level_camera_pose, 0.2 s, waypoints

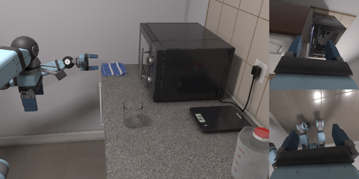R -317 432 701, 0 100 0, 14 0 -99, 94. L -221 607 1452, 99 1 12, 1 -100 -2, 66. Camera 617, 2 48 88, 100 -3 0
R421608425500600500514500401094 L445652613599501512501400498066

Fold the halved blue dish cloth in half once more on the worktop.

L446654613599500514500400499066
